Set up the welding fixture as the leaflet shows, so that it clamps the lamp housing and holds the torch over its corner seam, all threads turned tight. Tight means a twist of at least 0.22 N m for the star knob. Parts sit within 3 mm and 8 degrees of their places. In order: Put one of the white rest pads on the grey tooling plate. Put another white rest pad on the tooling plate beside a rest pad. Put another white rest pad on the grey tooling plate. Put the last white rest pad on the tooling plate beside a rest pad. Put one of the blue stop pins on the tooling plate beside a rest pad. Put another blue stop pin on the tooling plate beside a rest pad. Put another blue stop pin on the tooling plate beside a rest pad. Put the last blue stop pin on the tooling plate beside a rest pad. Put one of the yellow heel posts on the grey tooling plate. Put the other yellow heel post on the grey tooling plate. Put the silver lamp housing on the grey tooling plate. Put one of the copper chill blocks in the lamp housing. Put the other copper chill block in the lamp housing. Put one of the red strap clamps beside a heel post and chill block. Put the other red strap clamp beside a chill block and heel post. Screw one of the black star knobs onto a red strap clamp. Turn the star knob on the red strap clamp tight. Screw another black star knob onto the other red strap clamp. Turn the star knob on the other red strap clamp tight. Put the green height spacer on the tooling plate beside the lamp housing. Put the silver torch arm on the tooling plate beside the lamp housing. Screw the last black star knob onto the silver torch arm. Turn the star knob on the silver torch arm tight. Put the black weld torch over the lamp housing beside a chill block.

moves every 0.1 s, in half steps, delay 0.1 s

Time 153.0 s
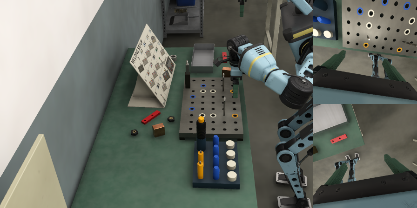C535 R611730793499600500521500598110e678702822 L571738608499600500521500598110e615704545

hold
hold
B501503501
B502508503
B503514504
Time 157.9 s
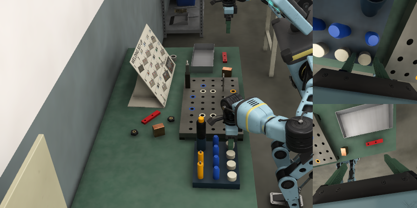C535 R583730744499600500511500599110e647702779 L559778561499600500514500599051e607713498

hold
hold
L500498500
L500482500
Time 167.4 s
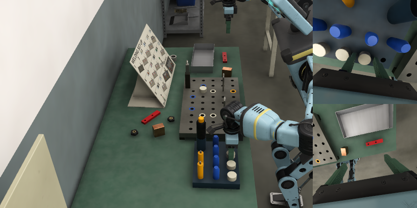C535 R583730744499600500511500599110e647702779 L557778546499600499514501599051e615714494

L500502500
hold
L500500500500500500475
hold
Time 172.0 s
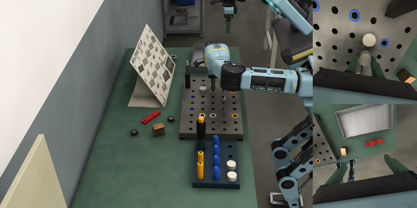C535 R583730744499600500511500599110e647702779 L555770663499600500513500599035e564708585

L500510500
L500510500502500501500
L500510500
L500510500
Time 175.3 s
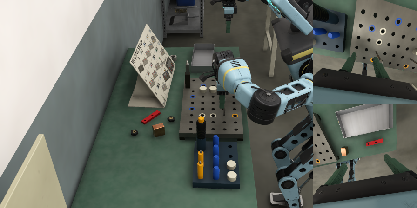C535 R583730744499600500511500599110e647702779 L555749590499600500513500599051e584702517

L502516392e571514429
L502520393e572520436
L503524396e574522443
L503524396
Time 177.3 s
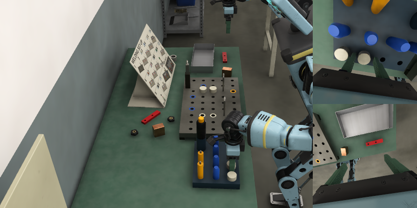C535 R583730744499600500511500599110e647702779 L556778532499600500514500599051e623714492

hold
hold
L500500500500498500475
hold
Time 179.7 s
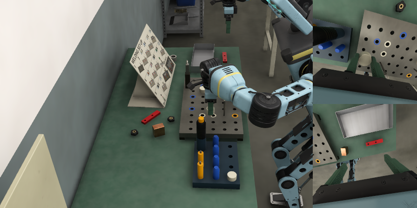C535 R583730744499600500511500599110e647702779 L541753595499600500513500599035e578703525

L475530596e450510583
L479544582e462516571
L484558565e472526558
L489554535e486524531
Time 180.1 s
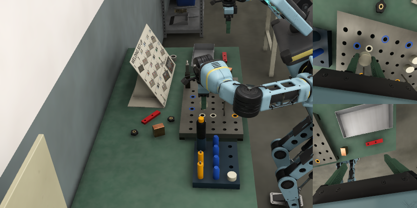C535 R583730744499600500511500599110e647702779 L537762614499600500513500599035e569707542

L496548509e495522511
L500528500
hold
hold
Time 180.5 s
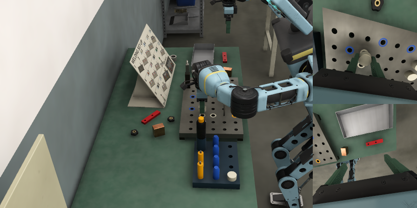C535 R583730744499600500511500599110e647702779 L536769615499600500513500599035e568710543

hold
hold
L502500496
L502502496499500497500
L501506498
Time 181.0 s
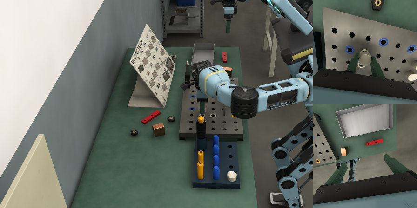C535 R583730744499600500511500599110e647702779 L537769615499600500513500599035e568710543

L500510500
L500510500
L500510500
L500510500
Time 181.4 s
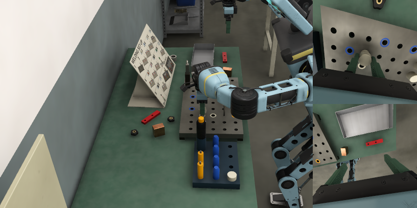C535 R583730744499600500511500599110e647702779 L536771615500600500513500599035e568711543

L500510500
L500510500
L500510500
L500510500
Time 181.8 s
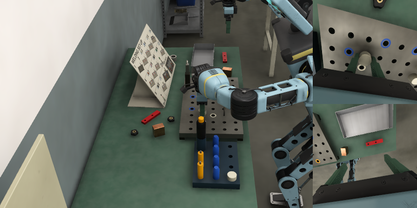C535 R583730744499600500511500599110e647702779 L536773615500600500513500599035e568712543

L500510500
L500510500
L500508500
L500504500
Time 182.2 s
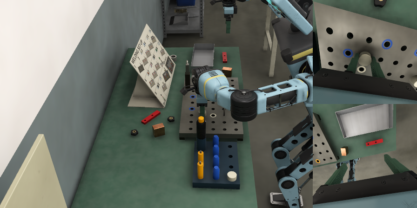C535 R583730744499600500511500599110e647702779 L536776615500600500513500599035e568713543

hold
hold
L500500500500500500510
hold
hold
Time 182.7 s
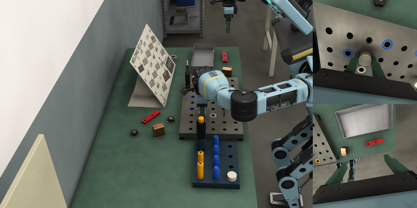C535 R583730744499600500511500599110e647702779 L536776615500600500513500599045e568713543

hold
L501490498
L501470498
L502450490
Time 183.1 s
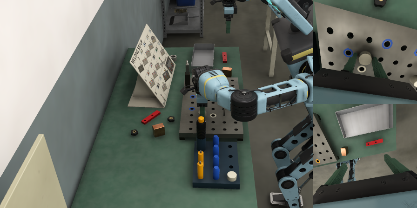C535 R583730744499600500511500599110e647702779 L536773615500600500513500599045e568712543

L505436474e511464474
L509436449
L515450421
L519466403500500500500
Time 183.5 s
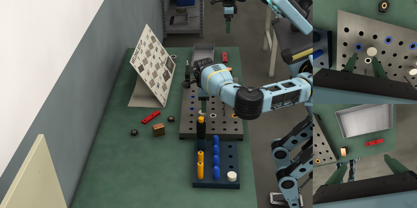C535 R583730744499600500511500599110e647702779 L538760604499600500513500599045e573706533

L520476395
L520484395500500500506e560494419
L520490395e564496426
L521492393e569506428
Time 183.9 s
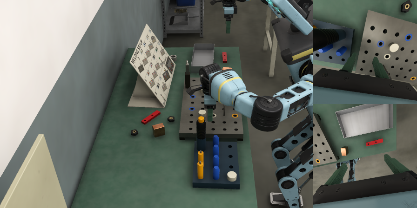C535 R583730744499600500511500599110e647702779 L542756580499600500513500599051e586705514

L521496393e570506437
L521502393498500499500
L520504395
L520508395
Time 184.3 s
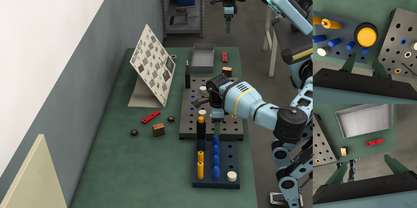C535 R583730744499600500511500599110e647702779 L547756556499600500513501599051e603707501

L520512395
L520518395
L520522397500498500500
L520530402
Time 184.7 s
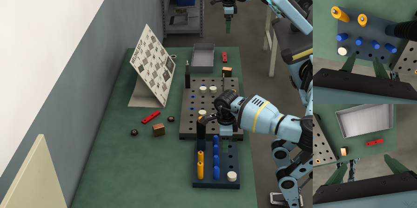C535 R583730744499600500511500599110e647702779 L551760533499600500513500599051e619711493

L519542408
L516546426500500500500
L507542455
L503530479
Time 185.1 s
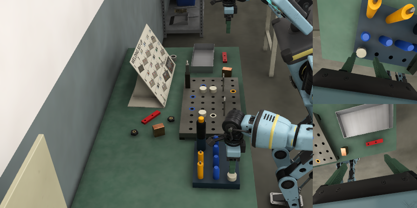C535 R584730744499600500511500599110e647702779 L554769517499600500513500599051e628713490

L501512494497500501500
hold
hold
L500500500
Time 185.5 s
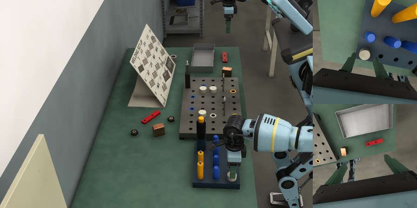C535 R583730744499600500511500599110e647702779 L554771516499600499513501599051e629713490

L500508500
L502522501503500499500
L500530500
L497526497498500499500
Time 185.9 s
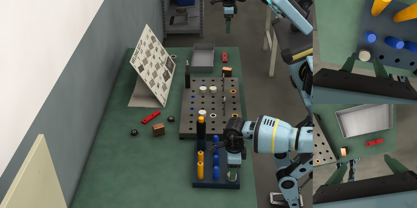C535 R583730744499600500511500599110e647702779 L554775516499600500513500599051e628713490

L496518498497502501500
L499512502
L502506501500500500500
L500502500
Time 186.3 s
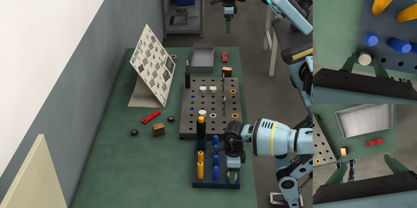C535 R583730744499600500511500599110e647702779 L554778516499600499514501599051e628713490

L500500500500500500475
hold
L500500500
hold
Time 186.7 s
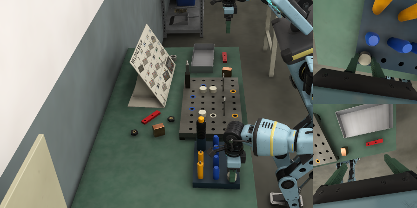C535 R583730744499600500511500599110e647702779 L554778516499600499514501599035e628713490

L500498500
L501484503
L501464503503498499500
L501438503
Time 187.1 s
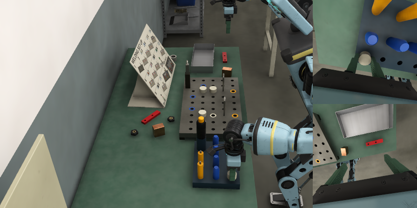C535 R583730744499600500511500599110e647702779 L554774516499600500513500599035e628713490

L498420510500500500500
L498422534
L494434563498502499500
L493454584
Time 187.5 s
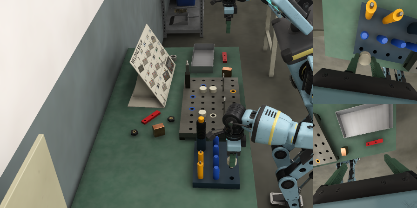C535 R584730744499600500511500599110e647702779 L554757524499600499513501599035e625711491

L492468597e445484515
L492478602e441480520
L490482605e434478525
L493490604
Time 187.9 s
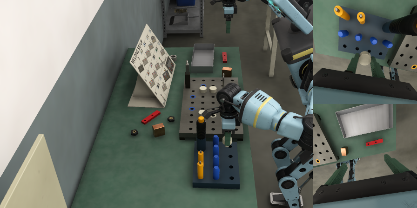C535 R584731744499600500511500599110e647702779 L552752546499600499513502599035e612708496

L493492604
L493496604
L492500606
L493504604
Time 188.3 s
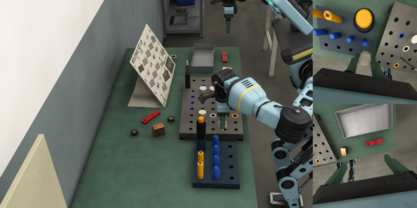C535 R583730744499600500511500599110e647702779 L551751569499600499513501599035e596705506

L493506604e430488563
L491510603e436484566
L491514603
L492522602
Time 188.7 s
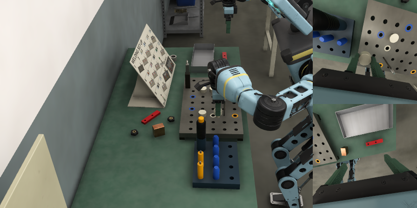C535 R583730744499600500511500599110e647702779 L549753593499600499513501599035e581703521

L494532598
L494544587
L494554567
L496554538
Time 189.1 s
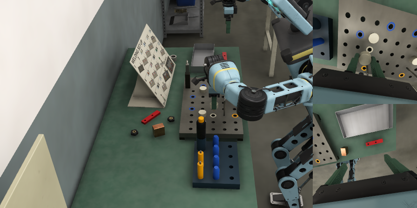C535 R583730744499600500511500599110e647702779 L549762612499600499514501599035e571707536

L500544511e495518506
L500526500e500506500
hold
hold
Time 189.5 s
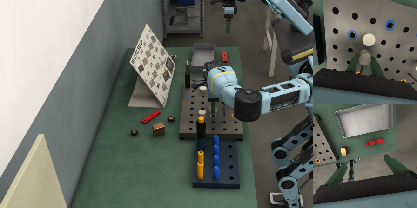C535 R583730744499600500511500599110e647702779 L548768613499600500514500599035e570709538

hold
hold
L501500498
L503502499500498500500
L502506501
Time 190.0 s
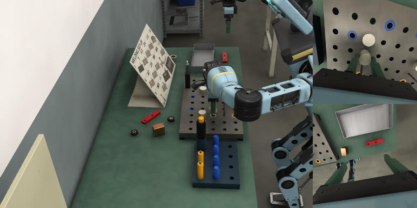C535 R583730744499600500511500599110e647702779 L548769613499600500513500599035e570709538

L500510500
L500512500
L500510500
L500510500
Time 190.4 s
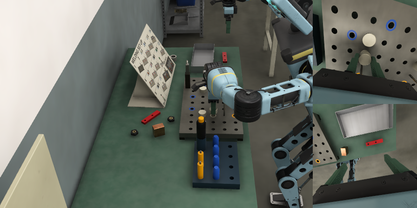C535 R583730744499600500511500599110e647702779 L549771613499600500513500599035e570710538

L500510500
L500510500
L500510500
L500510500
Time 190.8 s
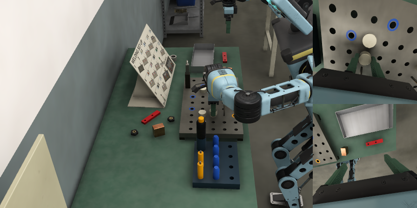C535 R583730744499600500511500599110e647702779 L549773613499600500513500599035e570712538

L500510500
L500510500
L500510500
hold
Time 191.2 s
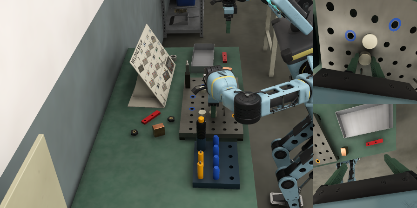C535 R583730744499600500511500599110e647702779 L549775613499600500513500599035e570712538

hold
hold
L500500500500500500500
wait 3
L500500500500500500511
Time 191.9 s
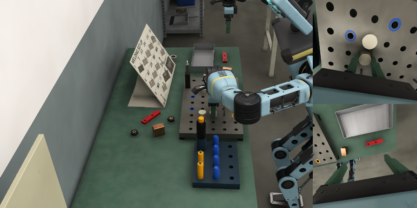C535 R583730744499600500511500599110e647702779 L548775613498600500513500599035e570712538

hold
hold
hold
L500496500
L500482500
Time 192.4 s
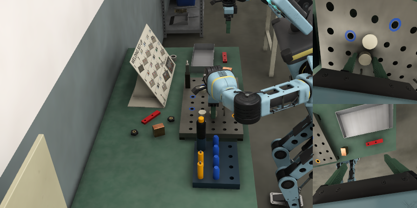C535 R583730744499600500511500599110e647702779 L548775613499600500513500599046e570712538

L501464494
L500448480500498500500
L499440462501494498500
L497446437501490498500
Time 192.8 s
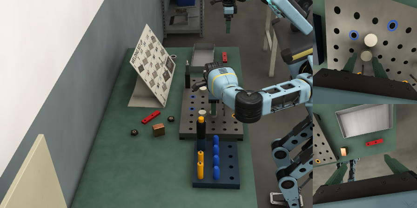C535 R583730744499600500511500599110e647702779 L548766610498600500512500599046e572708534

L497456418500488500500e539480436
L497466409500488500500e549480430
L498474407500488500500
L496480406500486500500
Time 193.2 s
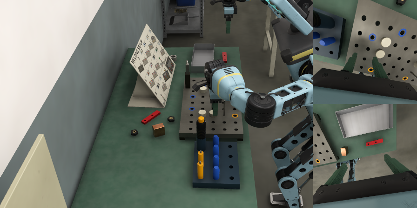C535 R583730744499600500511500599110e647701779 L547757592499600500503500600046e583704519

L496490406499486497500
L496492406498486499500
L497502413500486500500
L498516431500490500500
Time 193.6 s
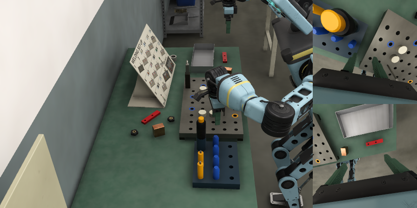C535 R583730744499600500511500599110e647701779 L546754571499600500492500600046e595706507

L499528458498494499500
L499536482
L500534496
L500518500
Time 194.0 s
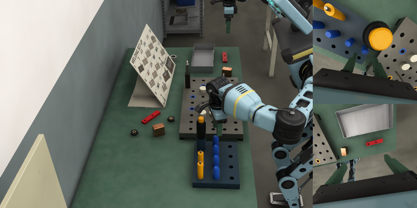C535 R583730744499600500511500599110e647701779 L546761563500600500488500599046e598709504

hold
hold
L499518502e501500498
L499538502501498503500e500506500
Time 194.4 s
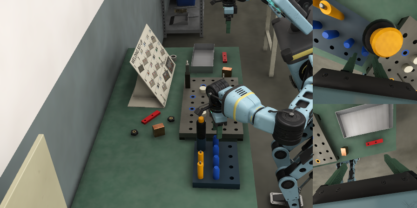C535 R583730744499600500511500599110e647702779 L546762563499600500488500599046e598709504

L499544502e500512500
L500540500e500510500
L500530500
L500512500
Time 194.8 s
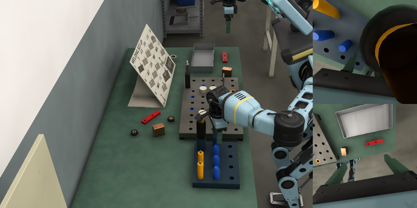C535 R583730744499600500511500599110e647702779 L546772563499600500487500599046e598712504

L500502500
L500502500500500500470
hold
hold
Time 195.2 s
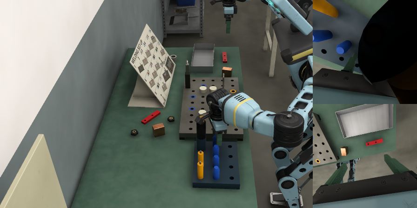C535 R583730744499600500511500599110e647702779 L546773563498600500487500599030e598712504

hold
L500496500
L500480500
L500458500
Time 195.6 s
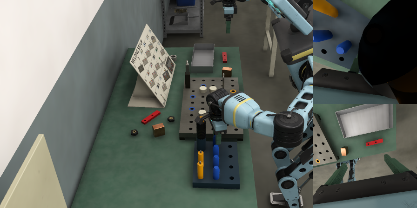C535 R583730744499600500511500599110e647702779 L546773563499600500487500599024e598712504

L500432500
L500414504
L500416520
L499432541498502499500
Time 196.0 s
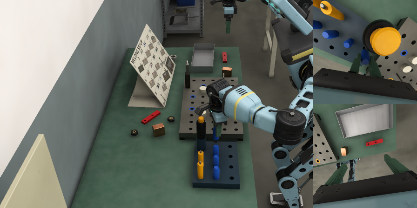C535 R583730744499600500511500599110e647702779 L546757564498600500487500599024e597707505

L498448569498506499500e453470541
L496462588500506500500e447470551
L498474598500506500500e443476560
L499482600500508500500e442480566
